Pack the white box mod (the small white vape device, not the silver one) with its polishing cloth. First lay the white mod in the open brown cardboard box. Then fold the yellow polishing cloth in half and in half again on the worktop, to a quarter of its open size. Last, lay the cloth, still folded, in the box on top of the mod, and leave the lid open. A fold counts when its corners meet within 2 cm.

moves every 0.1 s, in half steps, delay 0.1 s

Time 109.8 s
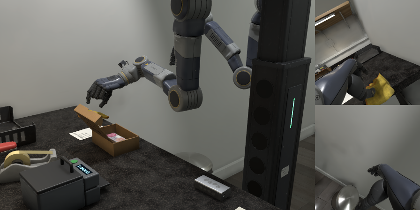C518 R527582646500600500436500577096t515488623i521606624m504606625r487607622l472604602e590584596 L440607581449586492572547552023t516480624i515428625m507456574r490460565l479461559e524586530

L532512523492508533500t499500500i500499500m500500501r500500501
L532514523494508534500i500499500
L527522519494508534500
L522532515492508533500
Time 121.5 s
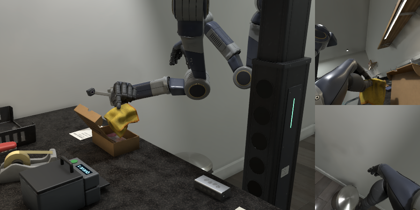C518 R527582646500600500436500577096t515488623i521606624m504606625r487607622l472604602e590584596 L470586508508535407475591533000t515461625i516447626m507455563r490457556l478458551e536580555

hold
hold
hold
hold
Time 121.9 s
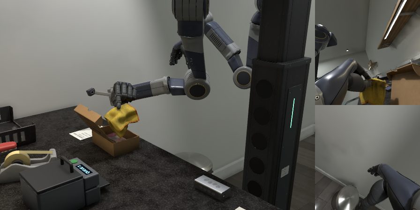C518 R527582646500600500436500577096t515488623i521606624m504606625r487607622l472604602e590584596 L470586508508535407475591533000t515461625i516447626m507455563r490457556l478458551e536580555

hold
hold
hold
hold
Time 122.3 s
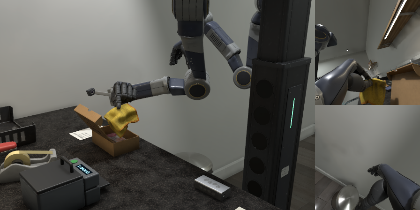C518 R527582646500600500436500577096t515488623i521606624m504606625r487607622l472604602e590584596 L470586508508535407475591533000t515461625i516447626m507455563r490457556l478458551e536580555

hold
hold
hold
hold
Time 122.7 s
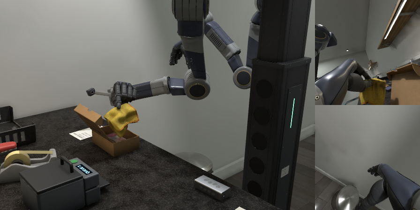C518 R527582646500600500436500577096t515488623i521606624m504606625r487607622l472604602e590584596 L470586508508535407475591533000t515461625i516447626m507455563r490457556l478458551e536580555

hold
hold
hold
hold
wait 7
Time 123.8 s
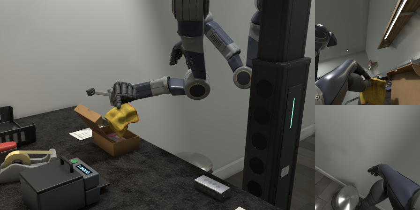C518 R527582646500600500436500577096t515488623i521606624m504606625r487607622l472604602e590584596 L470586508508535407475591533000t515461625i516447626m507455563r490457556l478458551e536580555

hold
hold
hold
hold
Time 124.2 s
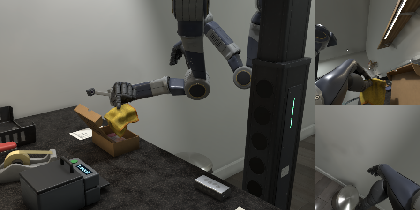C518 R527582646500600500436500577096t515488623i521606624m504606625r487607622l472604602e590584596 L470586508508535407475591533000t515461625i516447626m507455563r490457556l478458551e536580555

hold
hold
hold
hold
hold
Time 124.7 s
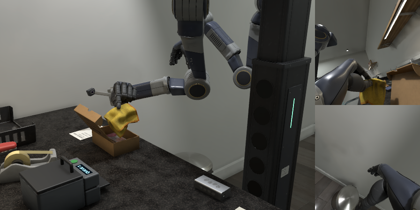C518 R527582646500600500436500577096t515488623i521606624m504606625r487607622l472604602e590584596 L470586508508535407475591533000t515461625i516447626m507455563r490457556l478458551e536580555

hold
hold
hold
hold
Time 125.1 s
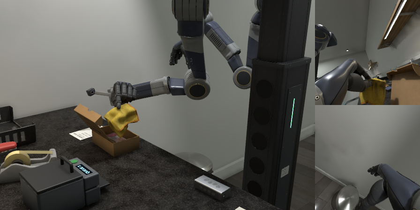C518 R527582646500600500436500577096t515488623i521606624m504606625r487607622l472604602e590584596 L470586508508535407475591533000t515461625i516447626m507455563r490457556l478458551e536580555

hold
hold
hold
L499518502e493494519
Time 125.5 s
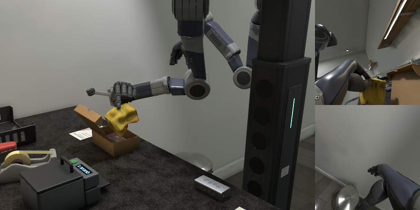C518 R527582646500600500436500577096t515488623i521606624m504606625r487607622l472604602e590584596 L470586508508535407475591533000t515461625i516447626m507455563r490457556l478458551e536580555

L495538507e484488537
L491546514503500503500e473480550
L485548518510500508500e466474556
L481544523519502513500e465470555
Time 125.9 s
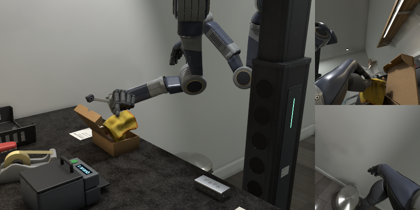C518 R527582646500600500436500577096t515488623i521606624m504606625r487607622l472604602e590584596 L468595510507537407474590534000t515461625i516447626m507455563r490457556l478458551e532577562

L479536527523500517500e471474545
L483526523523500517500e479482528
L485518518520502514500
L488514515519500513500
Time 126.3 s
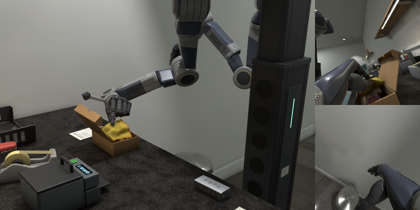C518 R527582646500600500436500577096t515488623i521606624m504606625r487607622l472604602e590584596 L463603516501553415463579549000t515461625i516447626m507455563r490457556l478458551e525571572

L491514512519500513500
L492512510517500513500
L494508511515500512500
L498504506
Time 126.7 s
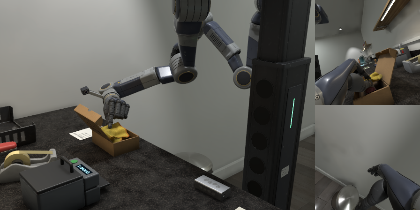C518 R527582646500600500436500577096t515488623i521606624m504606625r487607622l472604602e591584596 L460606519496562422456569557000t515461625i516447626m507455563r490457556l478458551e525570574

hold
L501500498
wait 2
L503496497t501481493i503518493m500500501r500500501
L504494495t501488496i502510496m500501505r500502503l500501501
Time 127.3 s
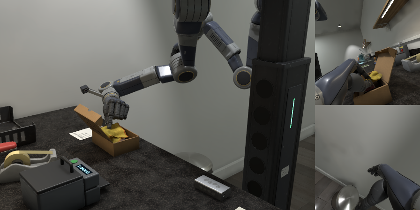C518 R527582646500600500436500577096t515488623i521606624m504606625r487607622l472604602e591584596 L460607519495564423455567559000t515461625i516447626m507455563r490457556l478458551e525570574

L505494493t499503498i498496499m499499507r500501505l501502506
L506494496t498501499i498498499m499501509r500501505l500502505
L506490502t499510499i497490499m500501507l500501503
L505486510t500506500i499494500r500500502l500500502e504492512
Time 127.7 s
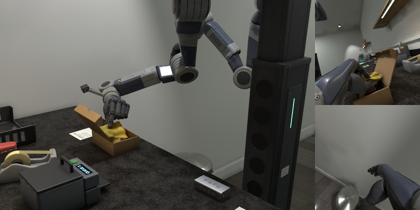C518 R527582646500600500436500577096t515488623i521606624m504606625r487607622l472604602e591584596 L461606519495564423455567559000t515462624i517445625m506456572r490459562l478461556e526570574

L504476523502500501500t500511500i498488500m500500501r500500502
L504470529506498500500t500504500i499496500r500500502l501500502
L507468522516496497500t500508500i500492500r500500502
L509470510525494496500t500504500i500496500l500500502
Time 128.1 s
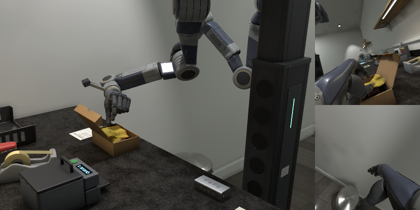C518 R527582646500600500436500577096t515488623i521606624m504606625r487607622l472604602e590584596 L461600524496567426455565561012t515472624i515435625m506457574r490459564l479461558e528566578

L508474501531490497500t500506500i500494500r500501501l500500501
L508478496534490495500r500501501e486464533
L508478495534490495500t500504500i500496500r500501501
L508478495534490495500t500504500i500496500
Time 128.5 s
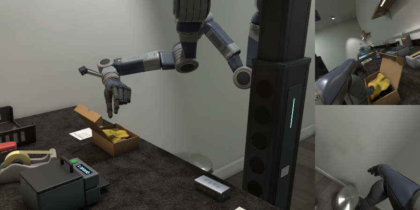C518 R527582646500600500436500577096t515488623i521606624m504606625r487607622l472604602e590584596 L463596525502581442453552571020t515478624i515429625m506457574r490459565l478461559e527561584

L508478495536490496500
L508480495533490497500t501503500i500497500
L508482495531490497500
L507482494527492497500t500502500
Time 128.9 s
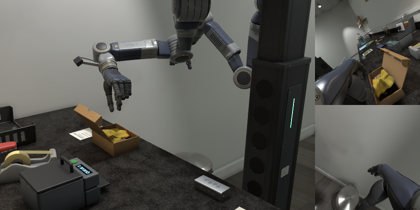C518 R527582646500600500436500577096t515488623i521606624m504606625r487607622l472604602e591584596 L465592525509594468447531579027t515482624i515424625m506457574r490460566l478461559e519552590

L506486496520494497500
L505492498513496499500e479480509
L503496497506498500500
hold
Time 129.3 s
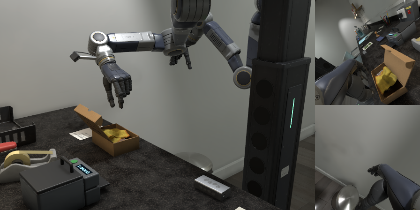C518 R527582646500600500436500577096t515488623i521606624m504606625r487607622l472604602e590584596 L466589525511598483444521580028t515483624i515423625m506457574r490460566l478461559e515547593

hold
hold
L504500500
L517500494506498502500
L533498487512494507500
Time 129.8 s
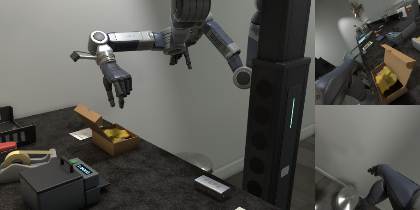C518 R527582646500600500436500577096t515488623i521606624m504606625r487607622l472604602e590584596 L468589524511598484444519580029t515483624i515423625m506457574r490460566l478461559e516547593

L550498480519492511500
L565498475523490513500
L571500471525490513500e509482510
L572502467527488514500
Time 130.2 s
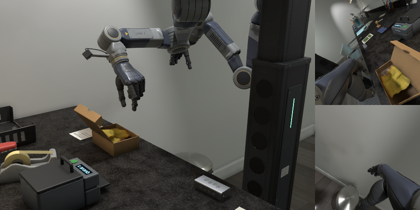C518 R527582646500600500436500577096t515488623i521606624m504606625r487607622l472604602e590584596 L480589520502600502437500578029t515483624i515423625m506457574r490460566l478461559e519545594

L574504468529488515500
L572508467529488515500
L571510464527488514500
L570512462527488514500
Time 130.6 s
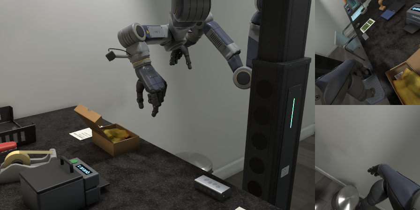C518 R527582646500600500436500577096t515488623i521606624m504606625r487607622l472604602e590584596 L496591513489597523432476569029t515483624i515423625m506457574r490460566l478461559e510545593

L568514461527488514500
L565516462527490514500
L561516463525490513500
L556516465523490513500
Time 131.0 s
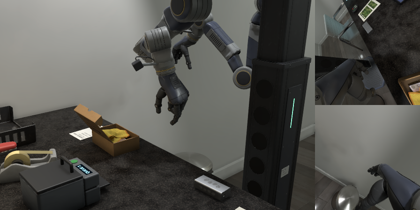C518 R527582646500600500436500577096t515488623i521606624m504606625r487607622l472604602e590584596 L508594507477589539430457557029t515483624i515423625m506457574r490460566l478461559e492553580

L546514472519494511500e465556387
L535510481514496507500e476530416
L519504490e484510456
hold
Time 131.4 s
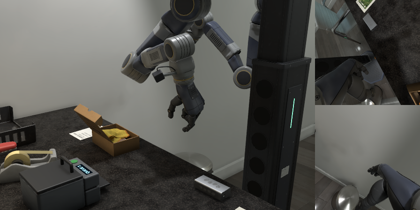C518 R527582646500600500436500577096t515488623i521606624m504606625r487607622l472604602e590584596 L517597502469582549431445547029t515483624i515423625m506457574r490460566l478461559e482566554

hold
hold
L508510495508500503500e495506479
L516522491512500507500e491512454
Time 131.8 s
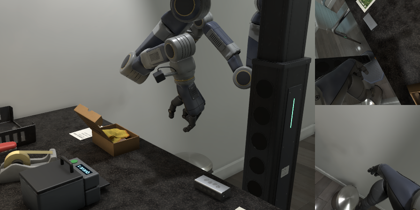C518 R527582646500600500436500577096t515488623i521606624m504606625r487607622l472604602e590584596 L516597502469581549431445547029t515483624i515423625m506457574r490460566l478461559e481565554

L524532488520500510500e492518435
L526540486524502511500e499522423
L528544487526502512500e504520425
L528542489524500511500e509514429
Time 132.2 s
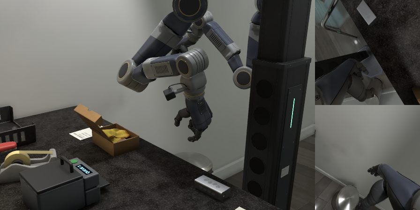C518 R527582646500600500436500577096t515488623i521606624m504606625r487607622l472604602e590584596 L522606500463568564437432536029t515483624i515423625m506457574r490460566l478461559e481571536

L523532489520500510500e510510444
L518524492514502507500e509508463
L511512498
L504502500
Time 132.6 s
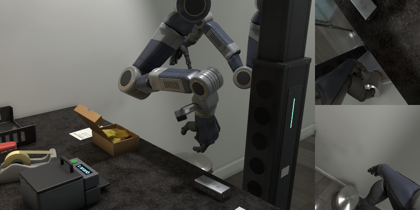C518 R527582646500600500436500577096t515488623i521606624m504606625r487607622l472604602e590584596 L525611498460558571441424528029t515483624i515423625m506457574r490460566l478461559e483572527

hold
hold
L481500499503504499500e478484502
L460498498505510498500e457468507
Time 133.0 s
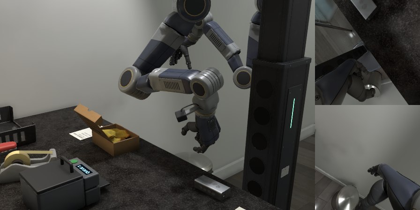C518 R527582646500600500436500577096t515488623i521606624m504606625r487607622l472604602e590584596 L524611498461558572441425528029t515483624i515423625m506457574r490460566l478461559e481571527

L452498497505512498500e452462508
L458498499505510498500e459462508
L477498500e475476504
L494498498
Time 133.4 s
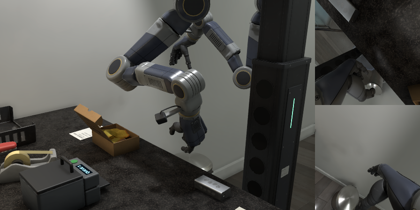C518 R526582646500600500436500577096t515488623i521606624m504606625r487607622l472604602e590584596 L515610498467556576442425530029t515483624i515423625m506457574r490460566l478461559e472564529

hold
hold
L505480508492498497500t500503500i500497500e483482511
L506458517483496494500t500504500i500495500e464460523
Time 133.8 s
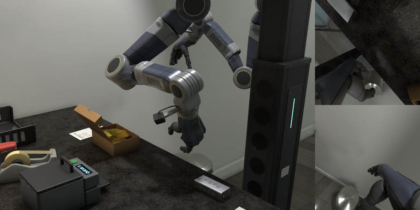C518 R527582646500600500436500577096t515488623i521606624m504606625r487607622l472604602e590584596 L515609499467558575441426531029t515484624i515423625m506457574r490460566l478461559e471562529

L507442526476494491500t500506500i500493500e452440531
L510434531472492490500t500503500i500497500e451430541
L512430532471492487500t500507500i500493500e466438558
L510434529473494488500t500503500i500497500e484454573
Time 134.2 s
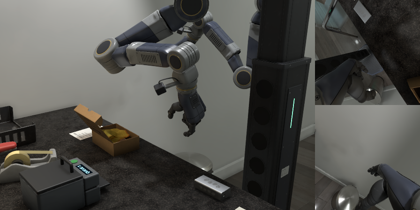C518 R526582646500600500436500577096t515488623i521606624m504606625r487607622l472604602e591584596 L516597504468573561434437541037t515489624i515417625m506457574r490460566l478461559e463551535

L508448524479494492500t500507500i500494500e495468564
L505468515487496495500
L503486503
hold
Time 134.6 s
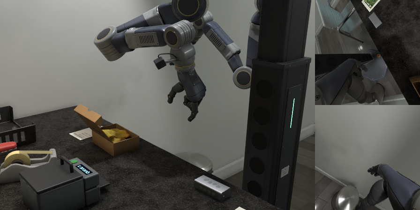C518 R527582646500600500436500577096t515488623i521606624m504606625r487607622l472604602e590584596 L518588508471583548429448547048t515496624i515410625m506457574r490460566l478461559e461544549

hold
L503500499500500500500
hold
hold
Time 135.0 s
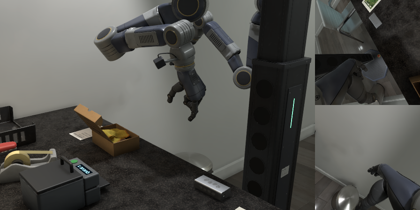C518 R527582646500600500436500577096t515488623i521606624m504606625r487607622l472604602e590584596 L518588508471583548429448547048t515497624i515410625m506457574r490460566l479461559e461543549

hold
hold
hold
hold
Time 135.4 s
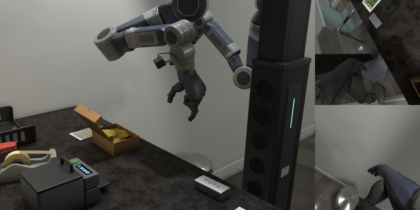C518 R527582646500600500436500577096t515488623i521606624m504606625r487607622l472604602e590584596 L518588508471583549429448547048t515497624i515410625m506457574r490460566l478461559e461543549

hold
hold
hold
